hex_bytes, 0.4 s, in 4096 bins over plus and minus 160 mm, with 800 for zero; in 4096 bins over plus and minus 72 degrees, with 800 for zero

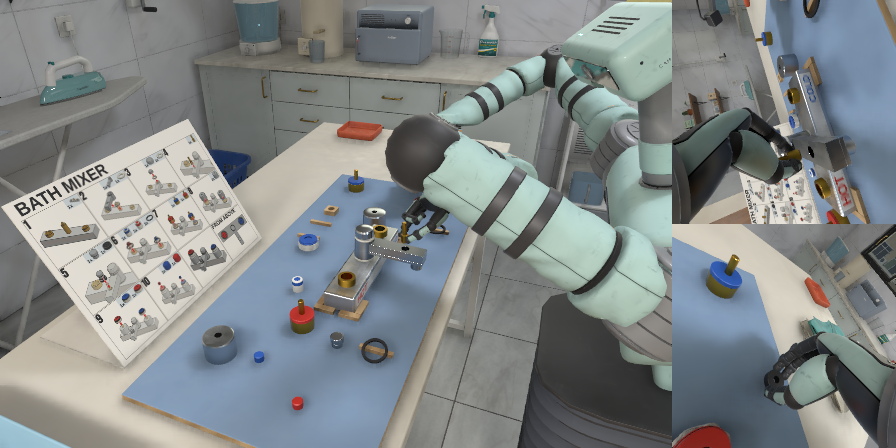R 192 548 1156, 0 100 0, -25 0 97, 17, tips 13 24 104, 20 55 105, 5 54 105. L 116 474 782, -70 64 -32, 41 0 -91, 3, tips 13 -27 104, 14 -50 106, 5 -37 56. Base. Camera 587, -1 50 87, 100 3 0

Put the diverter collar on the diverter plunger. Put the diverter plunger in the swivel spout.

800800800800800800F7B8008008008008008008008008008358058147FA7E4809FFF800800800800800800800800800800800800
